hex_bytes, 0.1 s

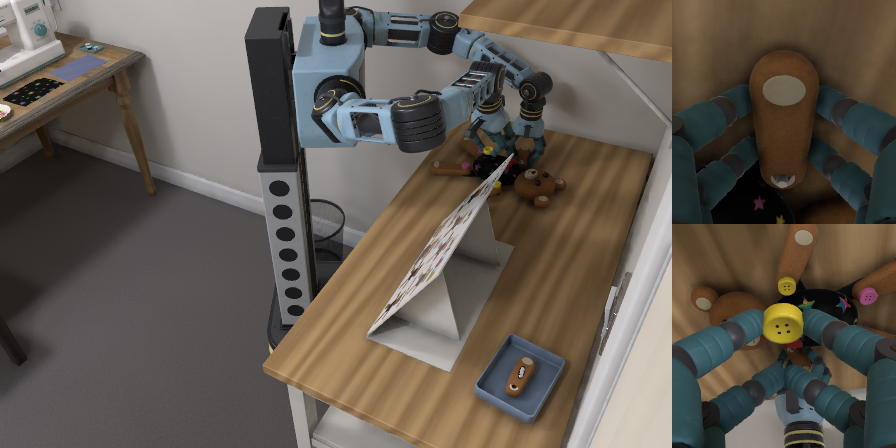R 348 844 1267, 22 95 22, -71 0 70, 17, tips 19 -17 130, 19 16 130, -19 6 127, -19 -6 126. L 491 1013 1450, 0 100 -1, 94 0 -35, 28, tips 19 22 130, 19 -22 131, -19 -21 131, -19 21 130. Base. Camera 1032, -3 65 76, 100 5 0

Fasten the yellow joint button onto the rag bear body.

800800800800800800FB180080080080080080D800800800800800800800800800800800800E1B800800800800800800800800800800800800800800800
